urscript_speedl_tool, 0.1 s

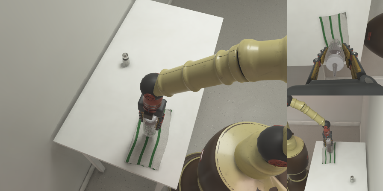R 29 837 344, 0 100 1, 94 0 -35, 56. Camera 1900, 0 87 49, 100 0 0

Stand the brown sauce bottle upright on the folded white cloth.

speedl(in_tool([0.003, 0.008, 0.104, 0.00, 0.00, 0.00]), a=5)
rq_move(167)
